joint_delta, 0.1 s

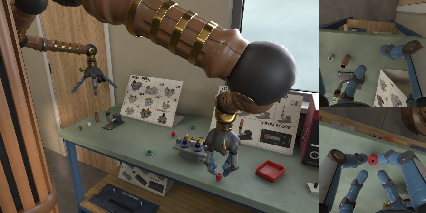R joints 68 68 -122 103 60 -67 -36, 546 -356 59, 0 0 -100, 11 99 0, 37, tips 0 -28 179, 28 0 179, 0 28 178, -28 0 178. L joints 101 70 -106 101 67 -79 -103, 451 654 168, 0 0 -100, 32 95 0, 50, tips 0 35 179, 146 0 157, 0 -35 179, -146 0 158. Torso joints 582. Base. Camera -91 -793 606, 57 74 -35, 79 -61 -1

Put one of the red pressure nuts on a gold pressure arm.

R499494496492495505498500t500500500i500500500m500500500r500500500 L500500500500500500500499t500500499i499500500m500500501r500500500 B500500500
